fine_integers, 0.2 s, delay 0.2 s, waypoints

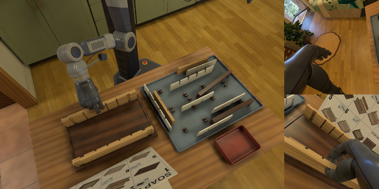R 234 -589 94, 1 0 -100, 84 -55 1, 11, tips 15 33 124, 25 59 126, 6 59 125, -10 43 56, -22 42 51. L 493 112 266, 0 0 -100, -100 0 0, 96, tips 15 12 123, 21 -106 124, 4 -106 125, -13 -107 122, -28 -104 102. Base. Camera 603 -761 759, -32 40 -86, 83 55 -5
23424,-58934,9355,27613,14936,192,1054,1511,3346,12429,2462,5866,12582,590,5935,12543,-982,4289,5594,-2173,4203,5124,49295,11218,26597,22213,-22214,-50,9600,1504,1199,12309,2111,-10567,12423,401,-10620,12530,-1255,-10690,12154,-2815,-10437,10222,0,0,0

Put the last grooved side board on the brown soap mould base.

23468,-58738,8868,27615,14783,143,0,1866,5432,11641,2225,4698,12203,602,5050,12163,-993,4316,5578,-2135,4202,5121,49286,11251,26600,22212,-22213,-20,9600,1501,1198,12309,2112,-10567,12423,401,-10620,12530,-1257,-10690,12154,-2817,-10436,10223,-24,3,0
